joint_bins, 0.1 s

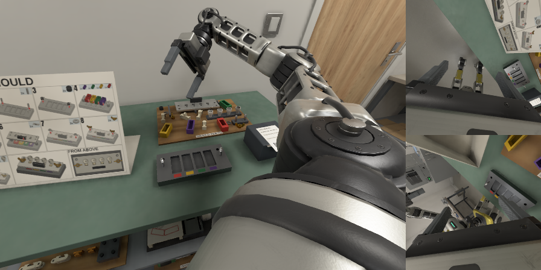R joints 85 75 -66 74 -42 107 18, 402 -376 233, -7 78 -62, -9 -62 -78, 110. L joints 130 14 -103 76 -52 98 -120, 435 41 305, 0 0 -100, 0 -100 0, 110. Torso joints 381. Base. Head -53 40. Camera 91 -68 404, 46 -62 -64, -80 -60 0

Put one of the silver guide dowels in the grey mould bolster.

142 127 115 127 118 127 127 255 128 128 128 129 128 127 129 255 129 128 128 128 128 128
